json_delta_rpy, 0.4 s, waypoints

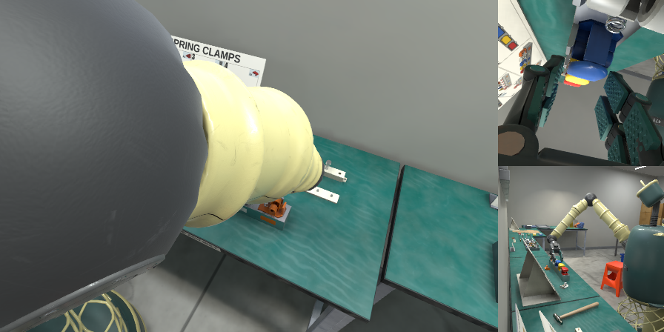R 645 -229 101, -24 83 -50, -96 -28 0, 47. Base. Camera 377 -571 637, 48 42 -77, 67 -74 1

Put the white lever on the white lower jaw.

{"arm": {"position": {"x": 0.0, "y": 0.0, "z": 4.0}, "rotation": {"roll": -0.1, "pitch": 0.0, "yaw": -0.5}, "grip": 0.41}, "base": {"forward": 0.1, "left": 0.0, "turn_left": 0.0}}
